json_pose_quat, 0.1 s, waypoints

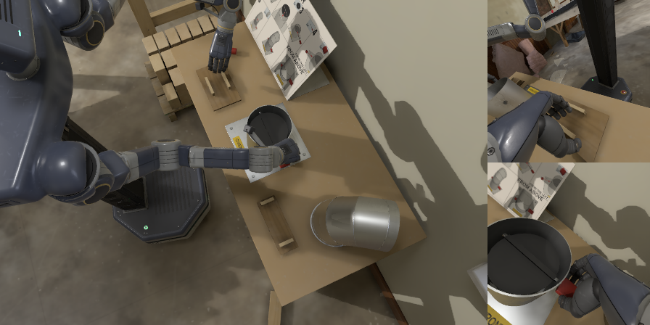R 588 -122 895, -5 7 -100, 93 37 -2, 30, tips 15 23 124, 20 70 125, 3 68 125, -12 65 121, -27 66 109. L 422 302 870, -16 6 -98, 38 92 0, 52, tips 15 -13 125, 21 -80 126, 4 -80 125, -13 -80 122, -27 -82 109. Base. Camera 419 -464 1967, 3 30 -95, 98 -18 -2
{"right": {"position": [0.588, -0.122, 0.895], "rotation": [0.040, -0.560, -0.827, -0.014], "gripper": 0.030, "thumb": [0.015, 0.023, 0.124], "index": [0.020, 0.070, 0.125], "middle": [0.003, 0.068, 0.125], "ring": [-0.012, 0.065, 0.121], "little": [-0.027, 0.066, 0.109]}, "left": {"position": [0.422, 0.302, 0.870], "rotation": [0.086, -0.195, -0.977, -0.016], "gripper": 0.052, "thumb": [0.015, -0.013, 0.125], "index": [0.021, -0.080, 0.126], "middle": [0.004, -0.080, 0.125], "ring": [-0.013, -0.080, 0.122], "little": [-0.027, -0.082, 0.109]}, "base": [0.000, 0.000, 0.000]}

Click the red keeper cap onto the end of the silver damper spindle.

{"right": {"position": [0.585, -0.126, 0.895], "rotation": [0.039, -0.556, -0.830, -0.016], "gripper": 0.016, "thumb": [0.014, 0.052, 0.114], "index": [0.020, 0.053, 0.120], "middle": [0.004, 0.060, 0.122], "ring": [-0.012, 0.059, 0.119], "little": [-0.027, 0.065, 0.109]}, "left": {"position": [0.422, 0.303, 0.869], "rotation": [0.085, -0.192, -0.977, -0.017], "ring": [-0.012, -0.081, 0.122], "little": [-0.027, -0.083, 0.109]}, "base": [0.002, 0.003, 0.000]}
